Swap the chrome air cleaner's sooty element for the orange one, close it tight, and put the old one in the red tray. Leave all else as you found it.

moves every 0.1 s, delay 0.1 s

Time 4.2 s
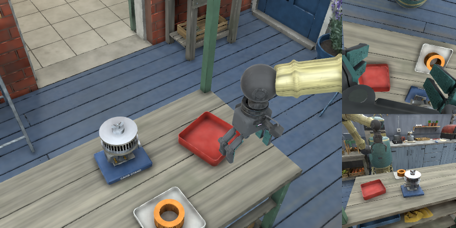C545 R554688405500600500413500451112e668603382

hold
B502500505
B507500518
R498501500 B514500536
B520501551
R497501500 B525501561
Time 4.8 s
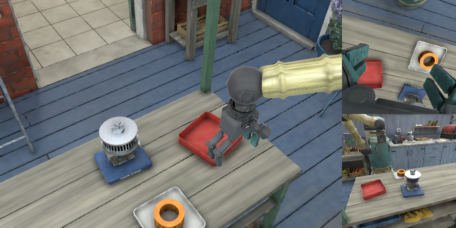C545 R538688401500600500418500443112e654603389

B527502564
B526502563
B523501556
R501499499 B518501544
B512501531
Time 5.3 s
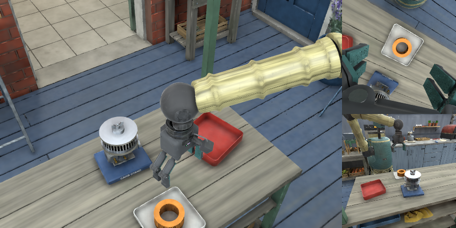C545 R504688387501600500432500426112e620603401

B506500514
R502499500
hold
hold
R500500500
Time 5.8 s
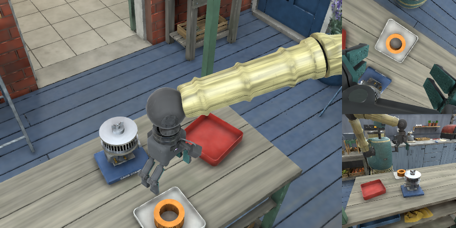C545 R501688385501600500434500425112e616603402

hold
hold
hold
hold
R491499513500493500460
R481497527500485501460
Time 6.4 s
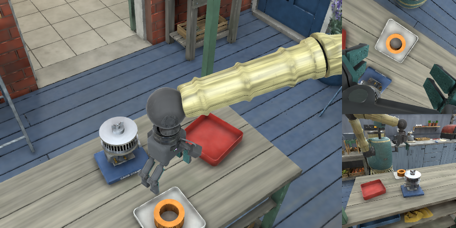C545 R501688385501600500434500425112e617603402

R474497539500479500460e482522525
R471496543501476500460e478526527
R469496545501475500481e476527525
R469497545500475500500e474527522
R469496545500475500500e473528518
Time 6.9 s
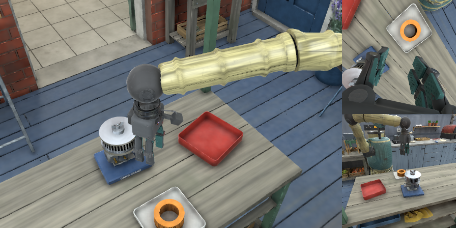C545 R486685408501600500472500404052e604618416

R469496546501475501500e472528515
R468496545501474501500e470528512
R468496545501474500500e467529508
R469499545501475500500
R470504543501476501500
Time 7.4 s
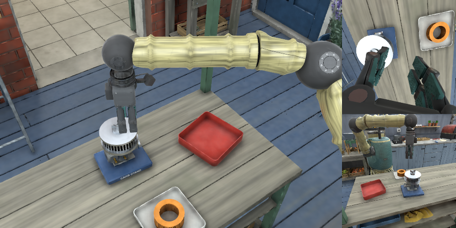C545 R469683433501600499520499402052e586634422

R477513532501479501500
R486519519501483501500
R494514508501490501500
R498504502
R499499499501500500500
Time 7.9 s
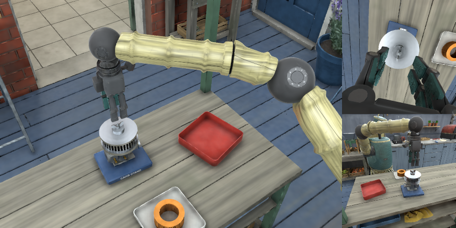C545 R461690446500600499548500412052e578643424

hold
R500501499500500500474
R501507499
R502515499e504505508
R501524500e504508510
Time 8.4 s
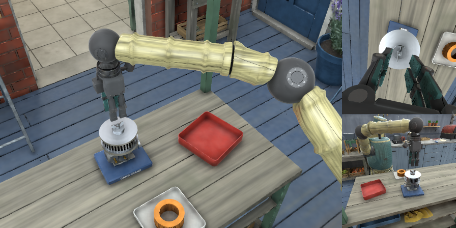C545 R461692445500600500548500412025e579644425

R501528501e503508509
R500525500e502507507
R500519499e501506505
R500511500
R500505500
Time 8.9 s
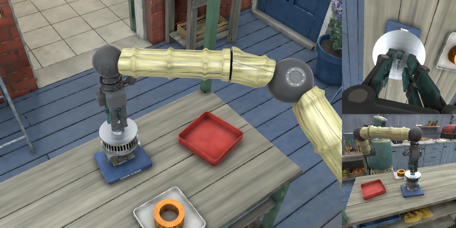C545 R461704446500600500548500412026e580647428

R500501499
R500500499500500500474
hold
hold
hold
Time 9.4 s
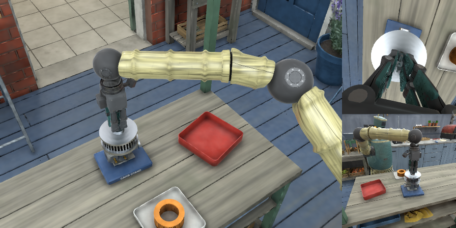C545 R461705446500600500548500412009e580647428

hold
hold
R500500500500478500500
R500500500500456500500e501510508
R500500500500449500500
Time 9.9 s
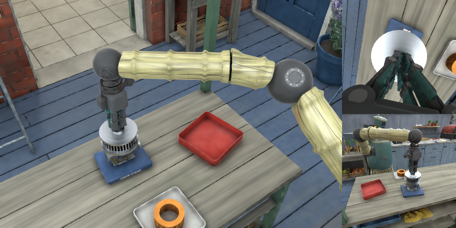C545 R461705446500600500567500426006e580648429

R500500500500449500500e501512509
R500500500500448500500
R500500500500448500500e501511507
R500500500500448501500
R501500500500452501500e501511508
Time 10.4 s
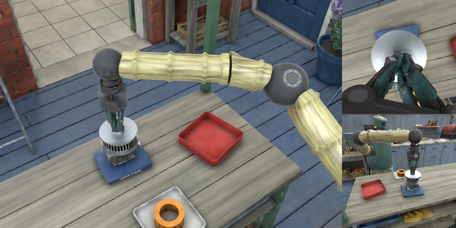C545 R461705446500600500597500523006e580655434

R501500500500470500500
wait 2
R500500500500500500500
hold
R500500500500500500540
R501500500500501500540
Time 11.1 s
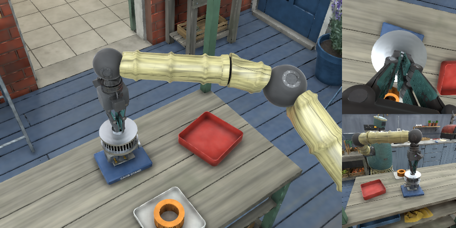C545 R461705446500600500587500549006e580657435

R500500500500501500540
R500500499500500500526
hold
hold
R502499498
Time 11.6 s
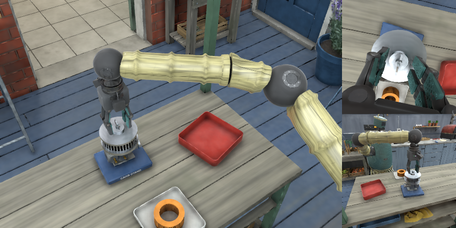C545 R461705446500600500588500548050e580657435

R513498489
R524497482
R528496487
R524499497e524496512
R518501508e518501511
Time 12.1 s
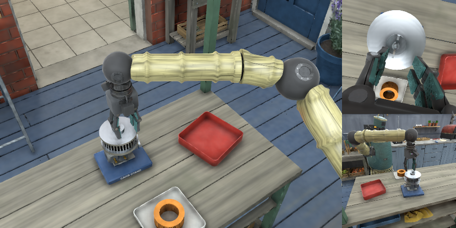C545 R471704440499600500588500548050e592652440

R513501516e512503508
R503500525e500506504
R492500532e488509499
R483501533e479510494
R479500528e474511491
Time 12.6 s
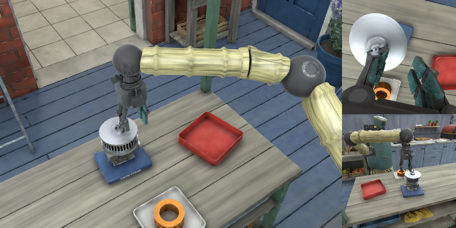C545 R473704450500600499587501548050e593655442

R477499515
R478500502
R481500491
R486500483
R497499474
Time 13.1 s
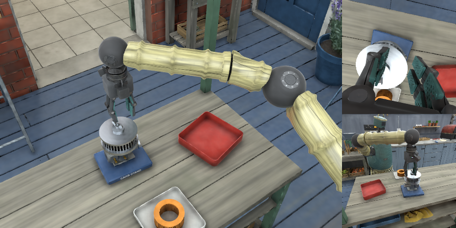C545 R462704456500600499588500548050e579659435

R508499467e514491505
R517498466e522490509
R521499470e524489509
R522499483e524492510
R522499496
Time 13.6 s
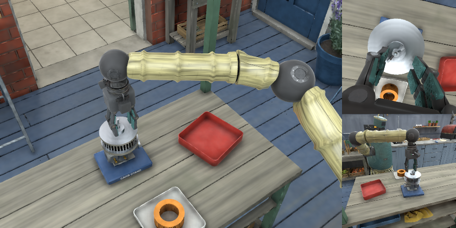C545 R468704440500600500588500548050e589653439

R519499508
R514499517
R503500526
R492500532
R483501533e479512495
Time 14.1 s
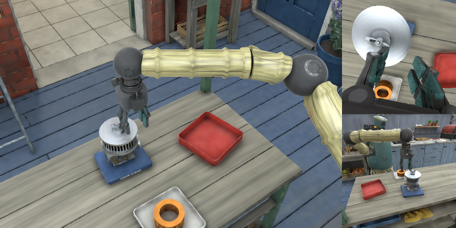C545 R474704448500600499587501549050e593654441

R479500528e474513492
R477500516e473510489
R478499503e475506487
R481499491e481503489
R486500482
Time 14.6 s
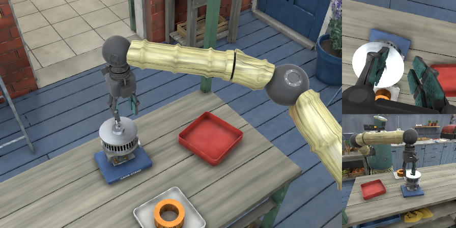C545 R464704458500600499588500548050e582659437

R497500474
R508499467
R517498466
R521498470e524490509
R522500483e523495511
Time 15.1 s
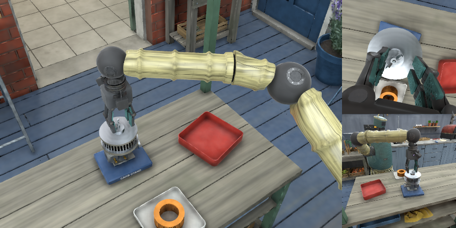C545 R466704443500600500588500548050e587654437

R522500497
R519499508
R514499516
R502500525
R492500532
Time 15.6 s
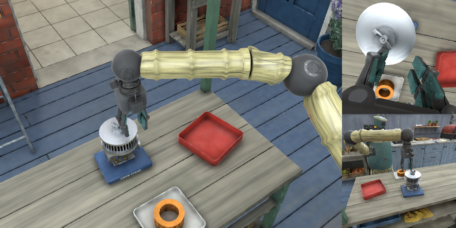C545 R474704443500600500587501549051e595653441

R484500533e480512496
R479500529e474513493
R477500516e473510489
R478500502
R481499491
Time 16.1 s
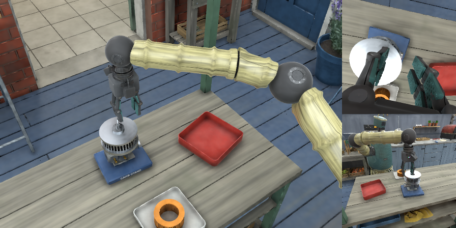C545 R465704458500600499588500548050e581659437

R486500483
R497500474
R508499467
R517498466e521489508
R521498470e524491510
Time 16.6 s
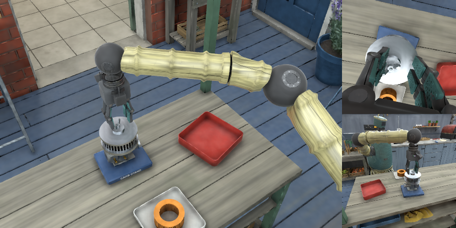C545 R463704446500600500588500548050e584655436

R522500483e524493511
R522499496e522496511
R519499508
R514499517
R502500526
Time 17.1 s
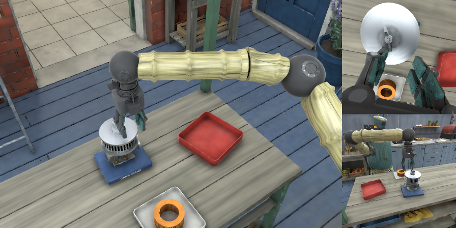C545 R474703442499600500587501548051e595653441

R492500532
R484501533e480511495
R479500529e474513492
R477500515
R478500502
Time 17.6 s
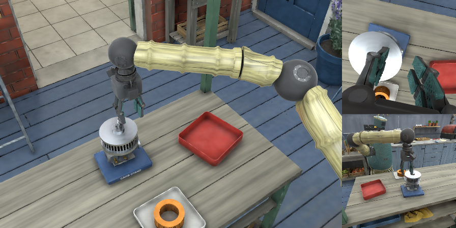C545 R469703457500600499588501548050e587657440

R481499490
R485499482
R492499472
R499500465501504500500
R502500476500522500500e506492499
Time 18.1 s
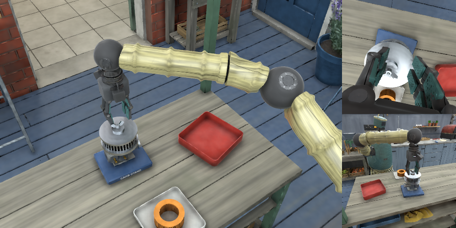C545 R460704450500600500588500548050e579656434

R502500492500541500500e504493498
R500501500499550500500e502492496
R500501499499552501500
R500500499500541500500
R500499500500520500500
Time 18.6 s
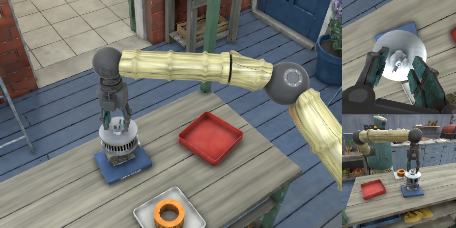C545 R461704445500600500596500472050e580651431

hold
hold
hold
hold
R500500500500500500460
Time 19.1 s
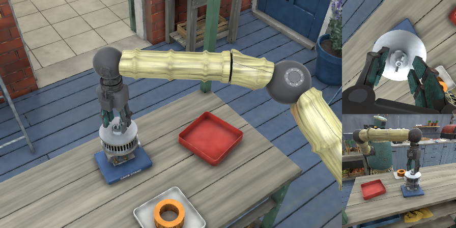C545 R461704445500600500593500462050e580651431

R500500500500500500460
R500500499500500500460
R500500499500500500464
hold
hold
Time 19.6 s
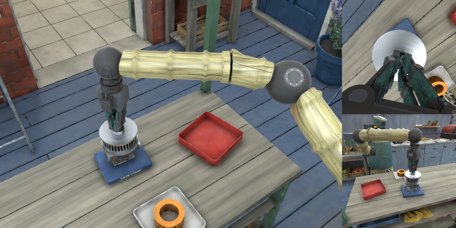C545 R461704445500600500593500462008e580651431

R500499500500497500500
R500498500500483500500e500506503
R500498500500468500500
R500498500500461500500
R500497499501463500500e500508505
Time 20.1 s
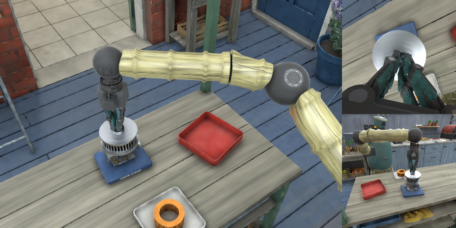C545 R461704446500600499600500494008e580652432

R500498499501477500500
R500500500500492500500
hold
R500500500500500500500
R500498500
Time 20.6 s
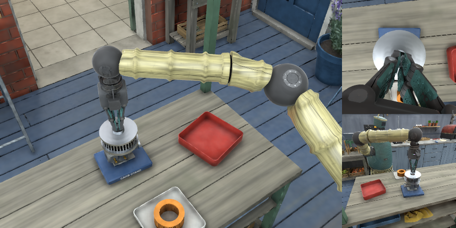C545 R461703446500600500598500522007e580655434

R500491499
R502483499
R509478499500501500500
R518478498500502500500
R533487497500503500500
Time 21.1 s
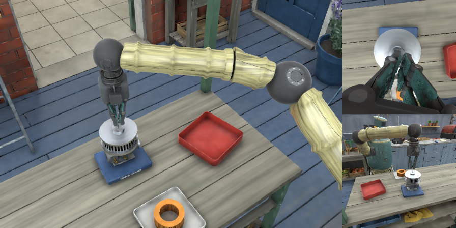C545 R465695445500600500598500520007e584650433

R545499495500503500500e547490522
R550508495499503500500e551495525
R547516495499504499500e548498522
R541526495499504499500e541503519
R534535496499503499500e533508517
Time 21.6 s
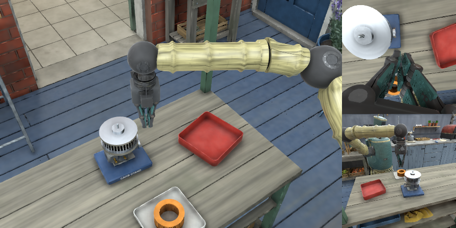C545 R489701442499600500599501514006e609647444

R528542498499503499500e526512516
R523545498500504500500e521514515
R520547497500504500500e518515513
R520547497500503500500e515515512
R517547499500502500500e512517512
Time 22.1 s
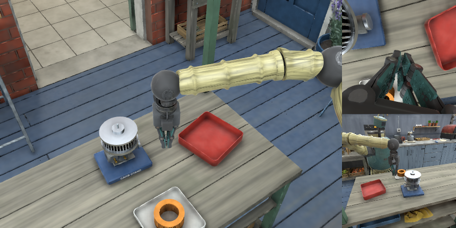C545 R502725441500600500600500508006e621654452

R513547499499502500500e507517510
R507541499e501515507
R503531499e498512505
R500515499e498506503
R500504500e499502501
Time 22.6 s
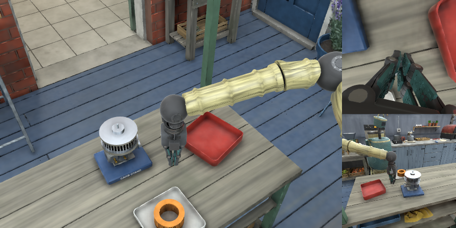C545 R506744441500600499600500506006e622661456

Re499500500
hold
hold
hold
R500505499
R500511499
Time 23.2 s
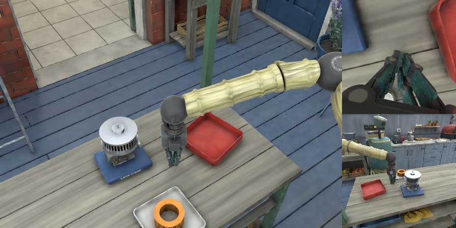C545 R506744441500600499600501506006e622661456

R500515500
R500513500
R500509500
R500504499501500500524
R500502499
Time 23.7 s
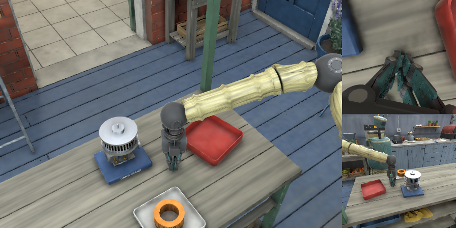C545 R506750441500600500600500506007e621663456

hold
hold
hold
hold
hold
R500486500e503498500
